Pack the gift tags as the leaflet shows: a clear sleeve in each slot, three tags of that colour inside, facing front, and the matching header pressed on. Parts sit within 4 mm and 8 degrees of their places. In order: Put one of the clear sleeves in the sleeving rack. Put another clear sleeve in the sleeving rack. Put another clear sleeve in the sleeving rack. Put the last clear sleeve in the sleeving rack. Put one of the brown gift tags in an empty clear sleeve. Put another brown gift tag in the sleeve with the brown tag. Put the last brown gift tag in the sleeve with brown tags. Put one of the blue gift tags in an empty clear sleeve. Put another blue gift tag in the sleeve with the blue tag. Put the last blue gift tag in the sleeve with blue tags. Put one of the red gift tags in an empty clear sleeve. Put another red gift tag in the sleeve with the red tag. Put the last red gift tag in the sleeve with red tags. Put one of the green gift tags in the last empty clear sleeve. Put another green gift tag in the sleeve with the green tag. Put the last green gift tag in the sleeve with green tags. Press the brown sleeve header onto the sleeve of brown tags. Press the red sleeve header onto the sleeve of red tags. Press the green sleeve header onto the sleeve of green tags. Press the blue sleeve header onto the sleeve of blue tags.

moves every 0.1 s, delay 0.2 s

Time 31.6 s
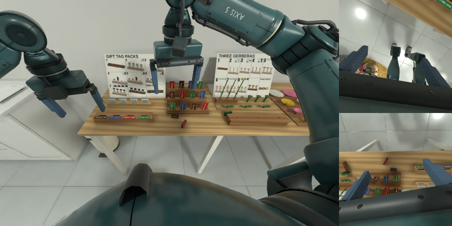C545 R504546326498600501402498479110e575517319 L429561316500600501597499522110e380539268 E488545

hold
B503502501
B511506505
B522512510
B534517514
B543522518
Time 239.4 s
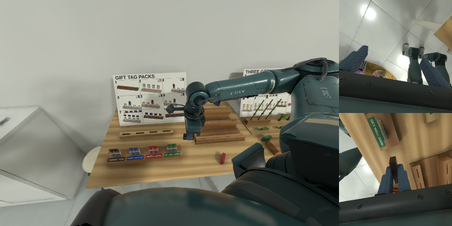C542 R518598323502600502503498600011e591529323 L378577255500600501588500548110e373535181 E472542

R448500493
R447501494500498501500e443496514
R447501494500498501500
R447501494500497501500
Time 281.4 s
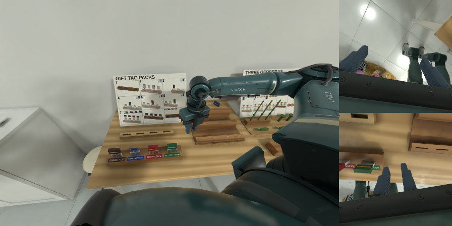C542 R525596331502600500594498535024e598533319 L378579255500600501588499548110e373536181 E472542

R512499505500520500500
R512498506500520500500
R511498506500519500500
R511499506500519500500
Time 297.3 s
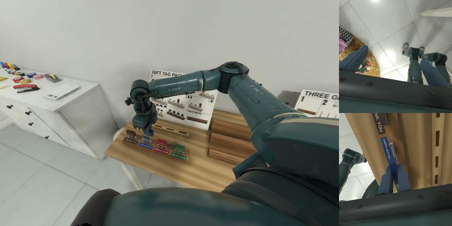C542 R476600331501600501534499594011e550538337 L378579255500600501588499548110e373536180 E472542

R494506501
hold
hold
hold
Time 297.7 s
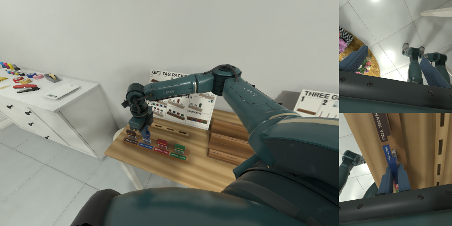C542 R472604332502600501533499594011e546540337 L378579255500600501588499548110e373536180 E472542

hold
R500501500
R501504500
R501506500
R500506500
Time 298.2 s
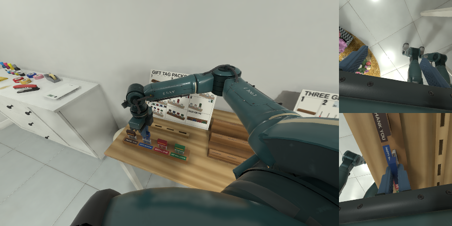C542 R472604332501600501533499594011e546540337 L378579255500600501588499548110e373536181 E472542

R500506500
R500506500
R500506500
hold
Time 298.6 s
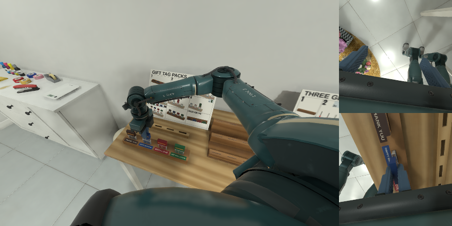C542 R472606332501600501533499594011e546541337 L378579255500600501588499548110e373536180 E472542

hold
hold
R499501500
hold
R499502500
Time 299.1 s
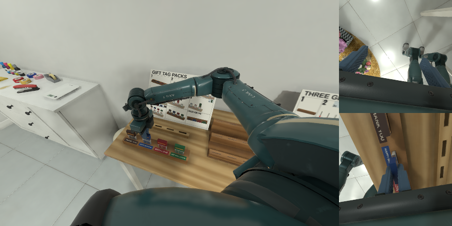C542 R472608332501600501533499594011e546542337 L378579255500600501588499548110e373536180 E472542

R500503500
R500503500
R501503500
R501503500
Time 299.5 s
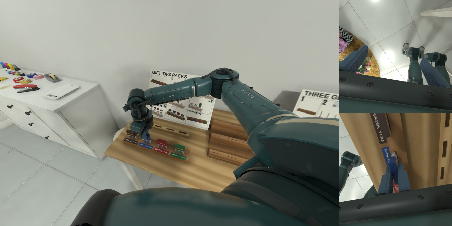C542 R472609332501600501533499594011e545542337 L378579255500600501588499548110e373536180 E472542

R501503500
hold
hold
R500500500
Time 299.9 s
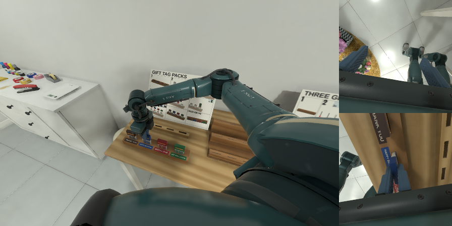C542 R472610332501600501533499594011e545543337 L378579255500600501588499548110e373536180 E472542

hold
R500501500
R500502500
R500504500
R500504500
R500504500
R500504500
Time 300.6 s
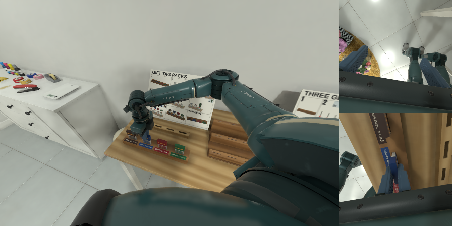C542 R472611332501600501533499594011e545543337 L378579255500600501588499548110e373536180 E472542

R500505500
R500506500
R500507500
R500508500
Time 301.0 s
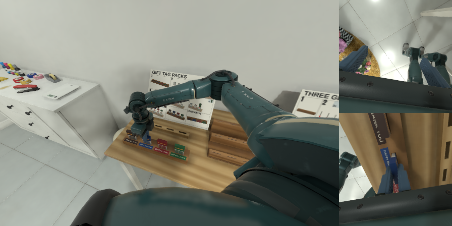C542 R472612332501600501533498594011e545544337 L378579255500600501588499548110e373536181 E472542

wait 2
R501506500
R501504500
R501502500
R500500500
R500497500
R501496500
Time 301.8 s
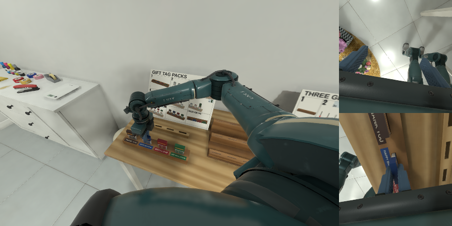C542 R472612332501600501533499594011e545544337 L378579255500600501588499548110e373536181 E472542

R501496501
hold
hold
R500500500
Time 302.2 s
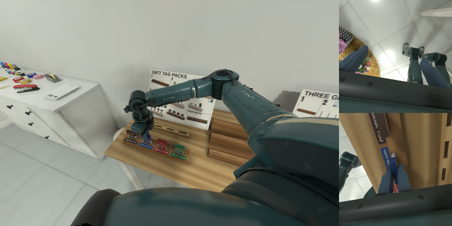C542 R472610332501600501533499594011e546543337 L378579255500600501588499548110e373536180 E472542

hold
R500501500
R500503499
R500504499
R500503499
R500502500
hold
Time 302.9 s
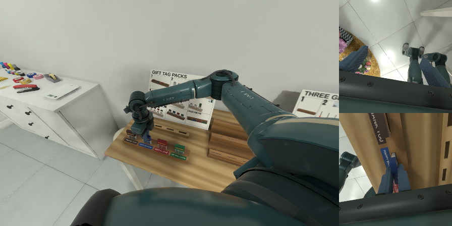C542 R472611332501600501533499594011e545544337 L378579255500600501588499548110e373536180 E472542

hold
R500501500500500500514
R500501500500500500513
hold
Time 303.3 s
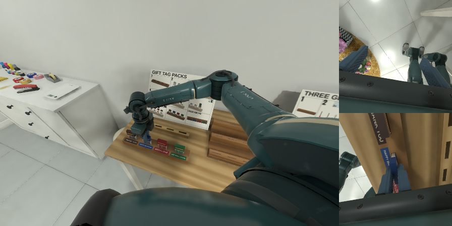C542 R472612332501600501533499594011e545544337 L378579255500600501588499548110e373536181 E472542

hold
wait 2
R500493500
R500487499
R500484499
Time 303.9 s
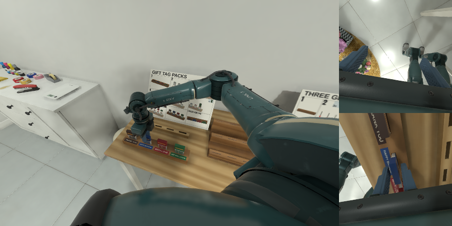C542 R472612332501600501533499594024e545544337 L378579255500600501588499548110e373536180 E472542

R500485500
R499484500
R499483499500500500540e500488500
R497476495500500500540 Le500498500
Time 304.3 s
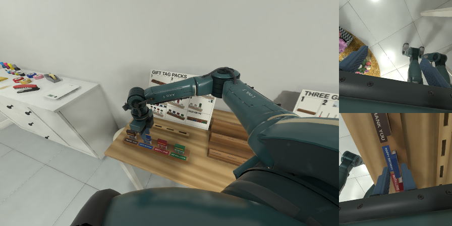C542 R472606332501600501533499594024e546541337 L378579255500600501588499548110e373536181 E472542

R494471491500499500540e494485501
R492475487500495500540e492487500
R490480486500491500540
R490485484500489499540
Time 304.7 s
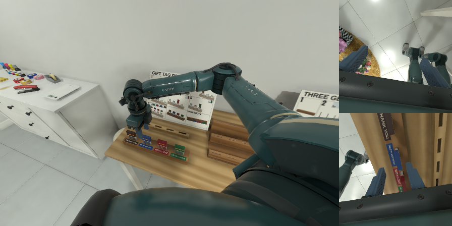C542 R471597330501600501532499595048e545537337 L378580255500600501588500548110e373536180 E472542

R490486485500489500540
R490485486500488500535
R491486486500488500500
R490485485500488500500
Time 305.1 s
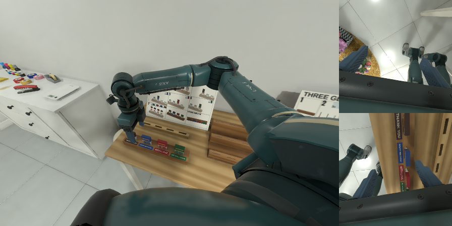C542 R466590324501600502518498598084e540533337 L378580255500600501588499548110e373536180 E472542

R490486486500489500500
R493491491500493500500
hold
hold
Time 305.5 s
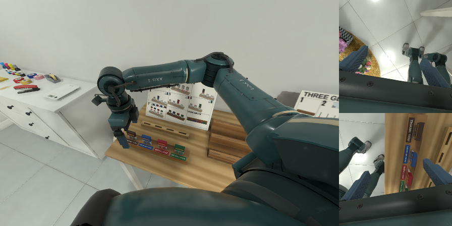C542 R462584318501600502501498600110e535530336 L378580255500600501588499548110e373536180 E472542

R500500500
hold
hold
hold
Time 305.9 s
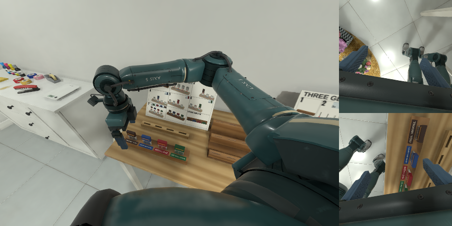C542 R461583317501600502499498600110e534530336 L378580255500600501588499548110e373536180 E472542

hold
hold
hold
hold
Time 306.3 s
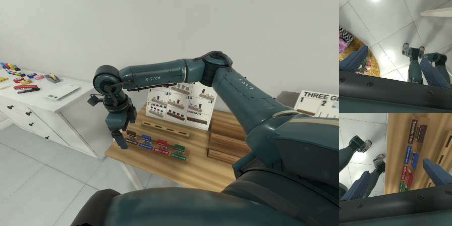C542 R461583317501600502499498600110e534530336 L378580255500600501588499548110e373536180 E472542

done
